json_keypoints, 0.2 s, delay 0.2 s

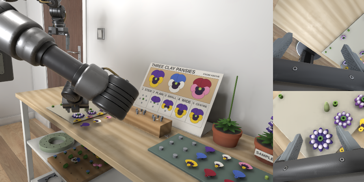R 408 -168 45, 52 51 -68, 70 -71 0, 76. L 583 214 316, 0 0 -100, 34 -94 0, 110. Base. Camera -183 -893 399, 81 53 -26, 56 -82 6
{"right": {"points": [345.4, -229.7, 127.0, 374.1, -134.2, 44.7, 441.5, -202.4, 45.0]}, "left": {"points": [582.9, 213.6, 435.7, 604.4, 152.8, 315.5, 560.8, 275.3, 316.0]}, "base": [0.0, 0.0, 0.000]}

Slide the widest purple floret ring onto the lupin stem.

{"right": {"points": [345.6, -229.9, 109.4, 374.4, -134.5, 27.2, 441.8, -202.6, 27.5]}, "left": {"points": [582.8, 213.3, 435.8, 604.4, 152.5, 315.6, 560.8, 275.0, 316.1]}}
